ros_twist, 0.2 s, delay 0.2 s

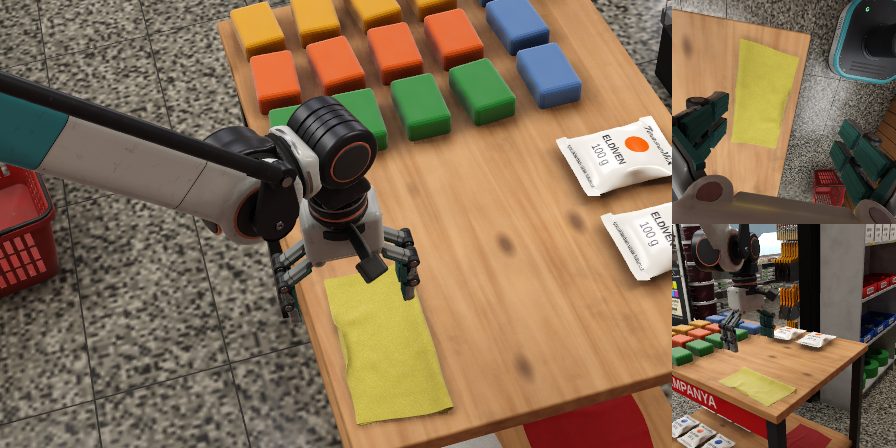R 213 -536 982, 0 0 -100, 7 100 0, 120. Camera -580 -395 2017, 65 -11 -75, -26 -96 -8

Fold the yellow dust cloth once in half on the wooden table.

finished: true
